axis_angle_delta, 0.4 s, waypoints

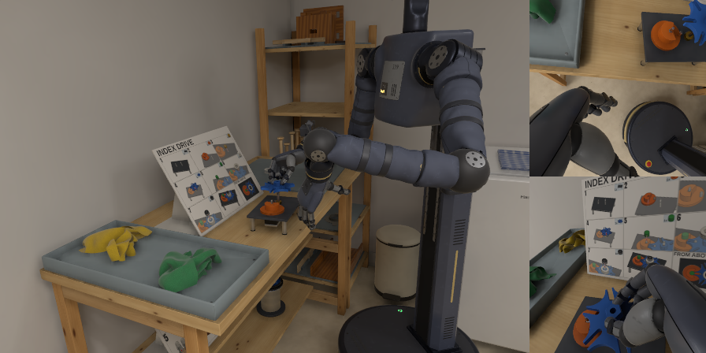R 488 -27 981, 41 65 -64, 85 -53 0, 7, tips 15 32 124, 15 63 125, 7 45 63, -10 42 56, -22 42 51. L 425 265 999, -68 -35 -64, -73 27 63, 96, tips 15 12 123, 21 -106 124, 4 -106 125, -13 -107 122, -28 -104 102. Base. Camera 749 1161 1375, -17 -94 -30, -98 19 -5

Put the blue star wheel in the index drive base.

right position: -0.2 0.0 -1.8; rotation: 0.03 -0.05 -1.00 0.7; gripper: 0.0; thumb: 0.2 1.8 -0.6; index: 0.3 -1.8 -0.7; ring: 0.0 0.0 0.0; little: 0.0 0.0 0.0
left position: 0.0 0.0 0.0
base: 0.0 0.0 0.0
